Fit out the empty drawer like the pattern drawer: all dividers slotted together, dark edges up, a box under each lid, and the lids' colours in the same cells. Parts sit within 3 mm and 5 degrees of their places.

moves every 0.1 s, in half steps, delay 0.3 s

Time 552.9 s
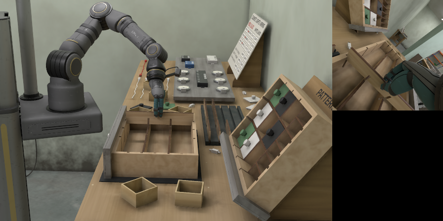C520 R496631604501600494497494400000t512532604i517544605m503545604e440559684

R500514498
R502514500
R502514500
R502512500
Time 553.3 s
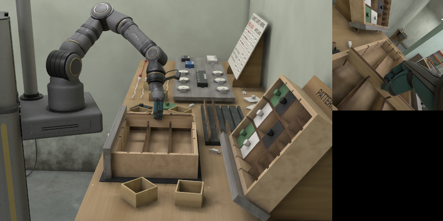C520 R495634603501600494497494400000t512532604i517544605m503545604e441560684

R500512500
R500512500
R500510498
R502508498
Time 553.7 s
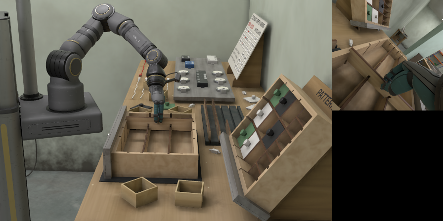C520 R496636604501600494497494400000t512532604i517544605m503545604e442561684

hold
hold
R500500500
hold
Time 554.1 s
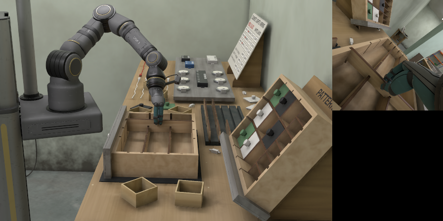C520 R496638603501600494497494400000t512532604i517544605m503544604e442562684

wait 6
R500502500
hold
R500504500
hold
R500504500
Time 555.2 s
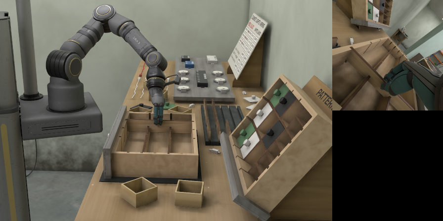C520 R496638604501600494497494400000t512532604i517544605m503545604e443562684

R502504500
R502506500
R502508500
R500510500
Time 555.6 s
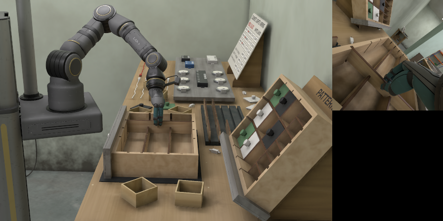C520 R495639604501600494497494400000t512532604i517544605m503545604e443562684

R500510500
R500510500
R500510500
R500512500
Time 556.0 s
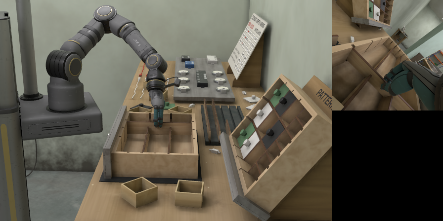C520 R496641604501600494497494400000t512532604i517544605m503545604e443562684

R502512500
R502512500
R502508500
hold
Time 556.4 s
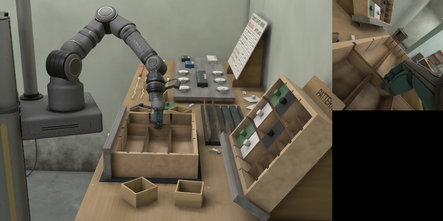C520 R495643604501600494497494400000t512532604i517544605m503545604e444563684

R500504500
hold
hold
hold
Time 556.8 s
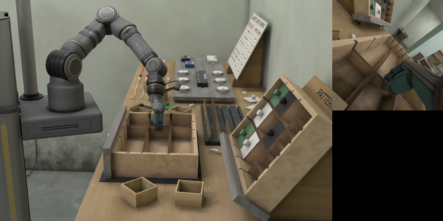C520 R496644604501600494497494400000t512532604i517544605m503545604e445564684

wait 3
Rt502521491i499486494m501492496
Rt500499500i500499500m500499500
Ri500501500m500501500
Rt500499500i499501500m500501500
Rt500499499i500502499m500502499
Rt500498499i500502499m500502499
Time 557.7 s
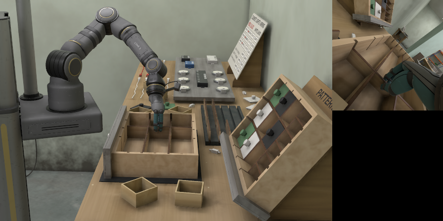C520 R495644604501600494497494400001t512532604i518545605m503545605e445564684

Rt500494500i500507500m500507500
Rt500495500i500507500
Rt501497501i500505501
hold
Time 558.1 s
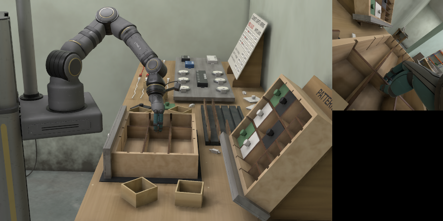C520 R495644604501600494497494400005t512529604i518547605m503548604e445564684

hold
hold
R502484498
R502468498
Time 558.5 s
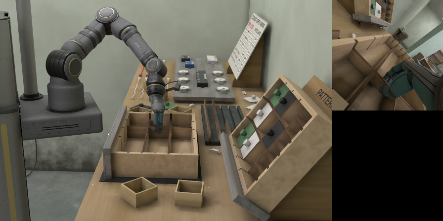C520 R496644604501600494497494400016t513525604i518554606m503554605e445564684

R502444500
R502432502500498500500
R512428512500490500500
R523436524500480502500
R535458536500470502500
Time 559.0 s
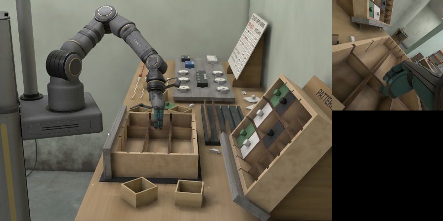C520 R496640604501600494497494400016t513525604i518554606m503554605e443562684

R543480545500464502500m501500500
R550496548500462502500
R550502548500460502500
R550502548502460502500
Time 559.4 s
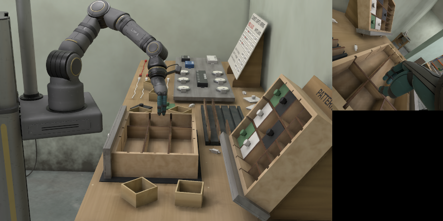C520 R499629607502600495507494400016t513525604i518554606m503554605e437557684

R548502548502460502500
R548502550502460502500
R550500548500460500500
R550500548502460500500
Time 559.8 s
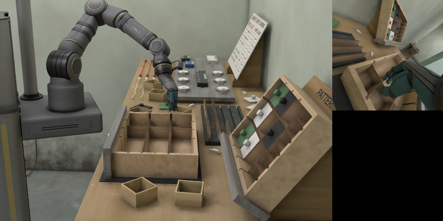C520 R507628615501600495530495405016t513525604i518554606m504554605e435555683

R548500548502460500500
R548500548502460502500
R548502548500460502500
R548502548500460502500
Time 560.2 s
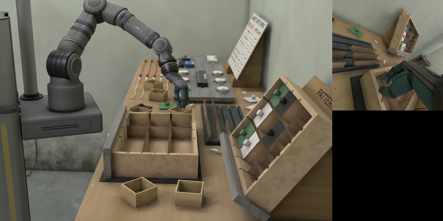C520 R515629624502600496551496414016t513525604i518554606m504554605e434552680

R548502548502460502500
R548502548502460502500
R550502548502460502500
R550502548502460500500
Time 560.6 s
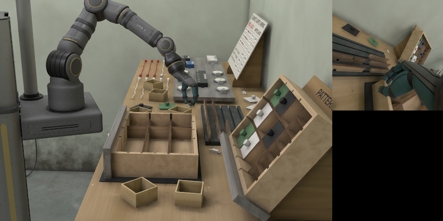C520 R523629632501600497570497429016t513525604i518554606m504554605e436550676

R550500550502460500500
R548500550502460500500
R548500550502460502500
R548500548502460502500
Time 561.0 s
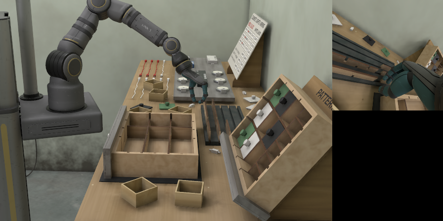C520 R532630641501600498585498448016t513525604i518554606m504554605e439548671

R548500548502460502500
R548502548502460502500
R545510546502460502500
R537530536502468500500
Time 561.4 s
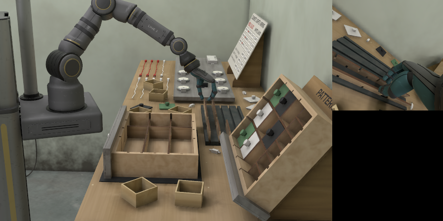C520 R540630650500600498595499469016t513525604i518554606m504554605e444548665

R525550524502478500500
R512560512
R505554505
R502542502
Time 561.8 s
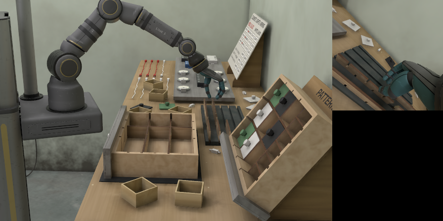C520 R548631658499600499600501492016t513525604i518554606m504554605e451551659

R500534500
R500528500
R500524498
R500518498
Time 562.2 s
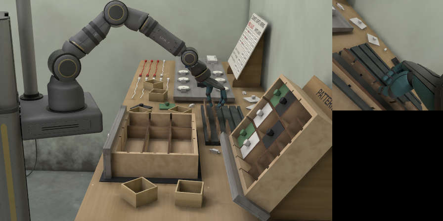C520 R549641659499600499600501496016t513525604i518554606m504554605e455555658

R500512498
hold
hold
hold
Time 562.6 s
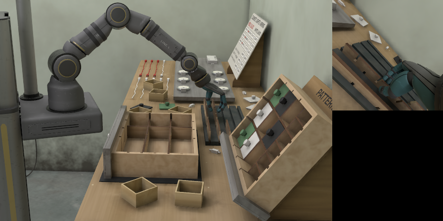C520 R549645659499600500600501496016t513525604i518554606m504554605e457557658

Rt500503500i500496500m500498500
Rt500505500i500494500m500495500
Ri500493499
Rt500505500i500493499m500495500
Rt500504500i500494500m500495500
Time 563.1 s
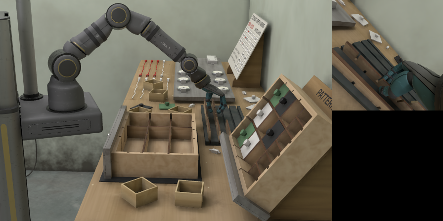C520 R549646659500600500600500496015t513525604i518553606m504554605e457557658

Rt500505500i500495500m500495500
Rt500499500i500501500m500495500
Rt500509497i499493497m500498499
Rt503525489i498483492m500494496
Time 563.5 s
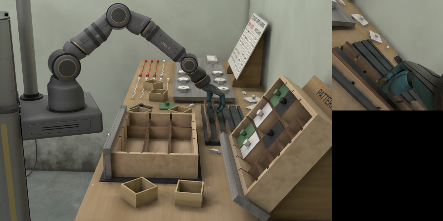C520 R549646659500600500600500496004t513530605i518546606m504548605e457557658

Rt505538478i498474486m500489493
Rt506540473i497472483m501487492
Ri496472483
R500496500
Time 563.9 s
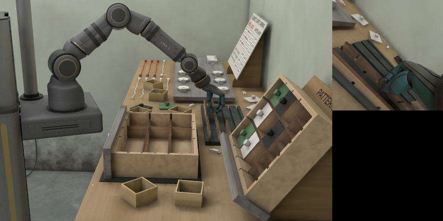C520 R549646659500600500600500496001t513531605i518545605m504545605e457557658

R500486500t507539474i497471482m504487492
R500472500
R500454498
R500438498
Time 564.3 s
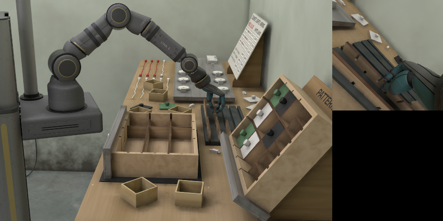C520 R549646659500600500600500496000t512533604i518544606m501545605e457557658

R498428498500502500500
R496420499500506500500
R489416498500514500500
R482418493500522500500
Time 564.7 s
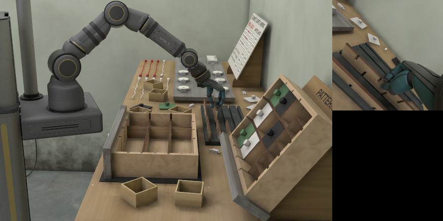C520 R549640659500600500600500496000t513533604i518544606m502545604e455554658

R474430479498528498500
R467446464498532498500e456480527
R461468446498534498500
R460484436500534500500
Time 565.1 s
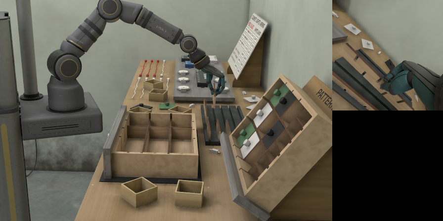C520 R548626659500600500599500490000t513533604i518544606m502545604e449550660

R458496429500532500500
R458500427498532500500
R458500429498532500500
R458500429498532500500
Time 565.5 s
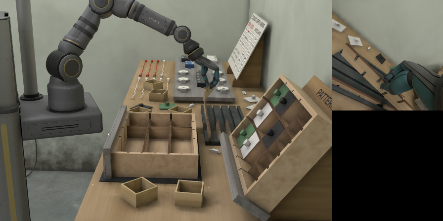C520 R542619651501600499596499471000t513533604i518544606m502545604e442546663

R458498427498532498500
R458498427498532498500
R458498427498532498500
R458498427498532500500t506538475m503486492
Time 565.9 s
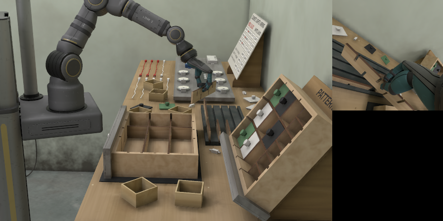C520 R534619639501600498588498453000t513533604i518544606m502545604e438544664

R458498427498532500500
R458500427498532500500
R458500427498532500500
R458498427500532500500
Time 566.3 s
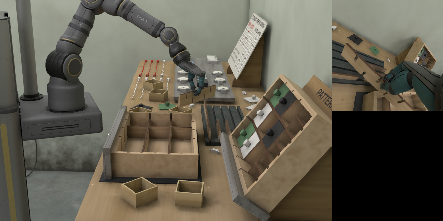C520 R527618626502600497578497437000t513533604i518544606m502545605e435543665

R458498427500532498500
R456498427498532498500
R456498429498532500500
R456498429498532500500
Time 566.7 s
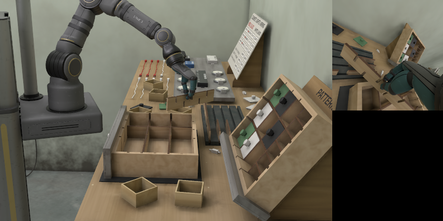C520 R519618614501600496565496424000t513533604i518544606m502545605e434543665

R458498429498532500500
R458500427498532498500
R458500427498532498500
R456500427500532498500
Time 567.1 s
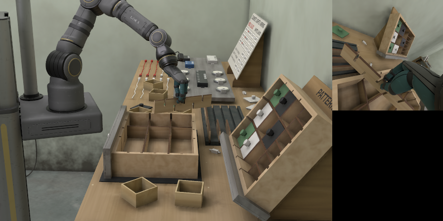C520 R512618601501600496549496413000t513533604i518544606m502545605e435544666

R458498429500530500500
R458498429498530500500
R458498429498532500500
R458500427498532498500
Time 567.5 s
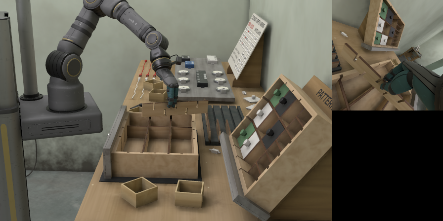C520 R504618589501600495532495405000t513533604i518544606m502545605e439545665

R458502427498532498500
R460506430498530498500
R470522447498522500500
R480538467500514500500
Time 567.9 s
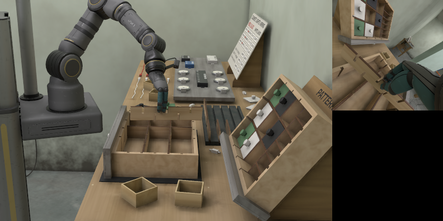C520 R497618576500600494513494401000t513533604i518544606m502545605e444547662

R491546485
R497542494
R500528498
R500514500
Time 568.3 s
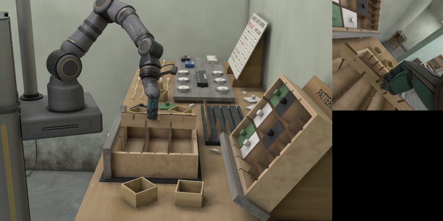C520 R491621567500600493499493400000t513533604i518544606m502545605e449549658

hold
hold
hold
R500500500500502498500
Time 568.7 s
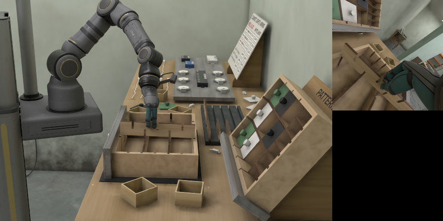C520 R491627566500600493498493400000t513533604i518544606m502545605e452551657

Rt505538475i497470481
R500502500501504496500
R500504500501502494500
R500504500501502494500
R500504500501502496500
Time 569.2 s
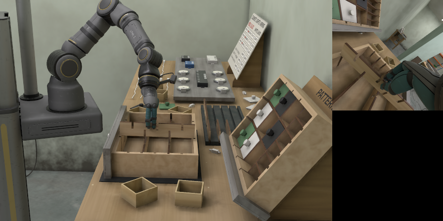C520 R490627566501600493497493400000t512533604i518544606m502545605e452551658

hold
hold
hold
hold
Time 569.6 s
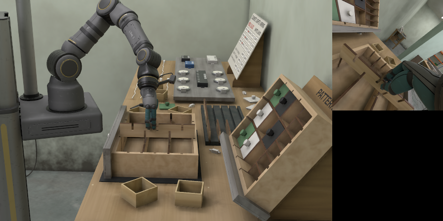C520 R491628566504600494496494400000t512533604i518544606m502545605e451551657

hold
R500498500
hold
R500496500
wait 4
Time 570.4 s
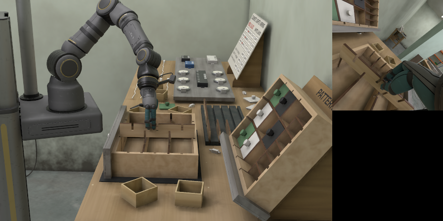C520 R490628566504600494495494400000t512533604i518544606m502545605e451551657

hold
R500498500498504500500
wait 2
R500500498
R500504498
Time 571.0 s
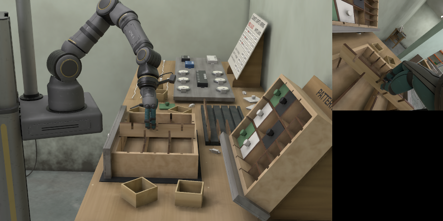C520 R490627566504600494494494400000t512533604i518544606m502545605e451551657

R500506500
R502508500
R502510500
R502512500
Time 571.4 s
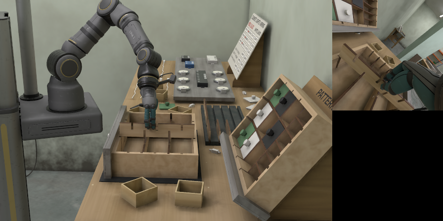C520 R490628566504600493493494400000t512533604i518544606m502545605e452552658

R500514500
R500514500
R500514500
R502512500
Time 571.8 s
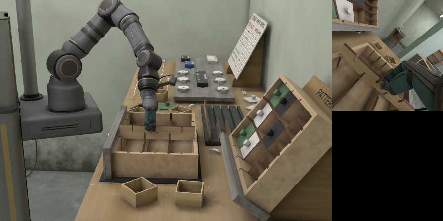C520 R490629566504600493493494400000t512533604i518544606m502545605e453552658

R500512500
R500514500
R500514500
R500514500
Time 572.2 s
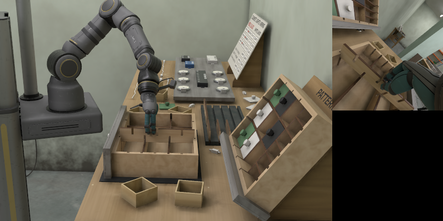C520 R490632566504600493493494400000t512533604i518544606m502545605e454553657

R500514500
R500514500
R502514500
R502514500
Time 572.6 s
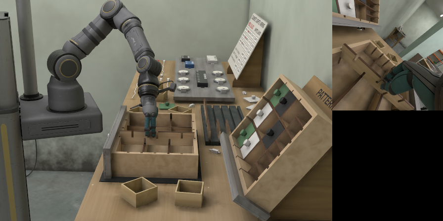C520 R490634566504600493493494400000t512533604i518544606m502545605e455554657

R502512500
R500510500
hold
hold
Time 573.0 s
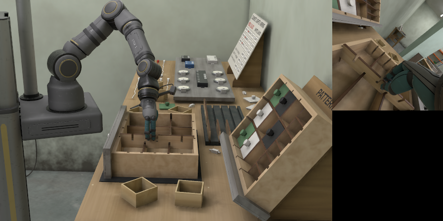C520 R490637566504600493493494400000t512533604i518544606m502545605e456555657

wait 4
Ri498470480m502485491
hold
R500500500
R500502500
R500504500m501486492
hold
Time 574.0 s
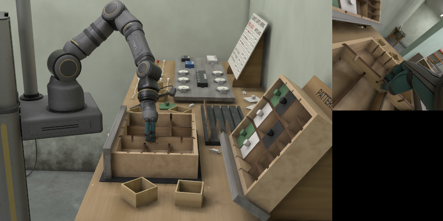C520 R490638566504600493493494400000t512533604i517544606m503545605e456556657

R500504500
hold
R500504500
R500506500
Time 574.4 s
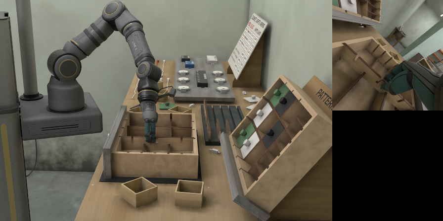C520 R490639566504600493493494400000t512533604i517544606m503545605e456556657

R500510500
R500512500
R502512502
R502510502
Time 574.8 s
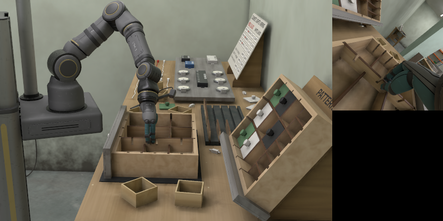C520 R490640566504600493493494400000t512533604i517544606m503545605e457556656

R502510500
R500510500
R500512500
R500510500
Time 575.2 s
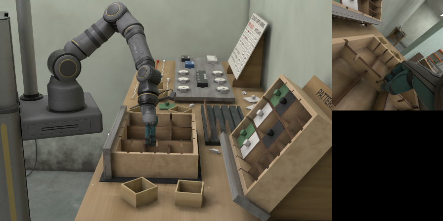C520 R490642566504600493493494400000t512533604i517544606m503545605e458557656

R500510500
hold
R500504500
R500504500
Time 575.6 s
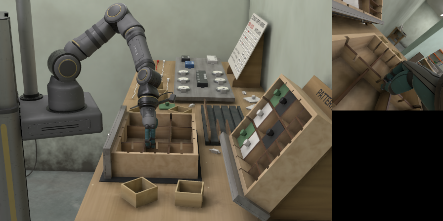C520 R490644566504600493493494400000t512533604i517544606m503545605e459558656

hold
hold
hold
hold
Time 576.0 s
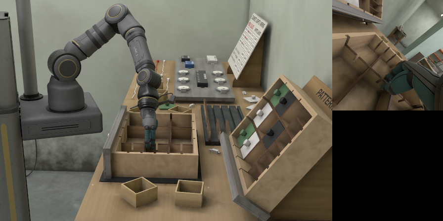C520 R490644566504600493493494400000t512533604i517544606m503545605e459558656

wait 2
Rt503524489i499482491m501492496
Rt500502499i500498499m500499499
Rt500499500i500501500m500501500
Rt500499500i500501500m499501500
Rt500499500i500502500m500502500
Rt500498500i500502500m500502500
Rt500494500i500509499m500508500
Ri500507499m500506500
